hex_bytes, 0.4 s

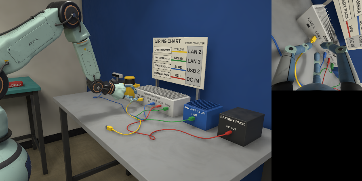R -13 307 1108, 75 39 54, 66 -45 -59, 30, tips 0 -23 146, 19 11 147, -20 12 147. Base. Camera 381, 0 24 97, 100 0 0

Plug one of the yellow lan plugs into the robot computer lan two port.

8117F1856800800800CA8800800800800800800800800800800800800
